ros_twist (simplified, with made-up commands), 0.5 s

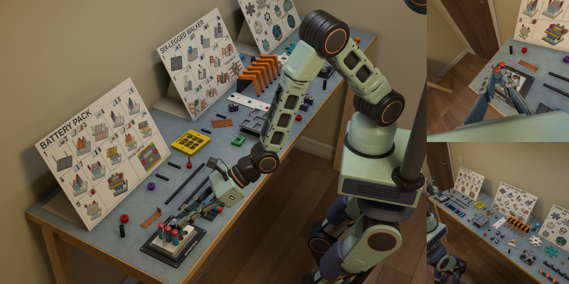R 496 375 107, 69 39 -61, 49 -87 0, 17. Base. Camera 150 1352 1173, 21 -76 -61, -96 -26 1

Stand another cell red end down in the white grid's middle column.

twist: {linear: {x: 0.002, y: -0.001, z: -0.026}, angular: {x: 0.02, y: 0.04, z: 0.00}}
gripper: {position: 0.000}
cmd_vel: {linear: {x: 0.000, y: 0.000}, angular: {z: 0.000}}
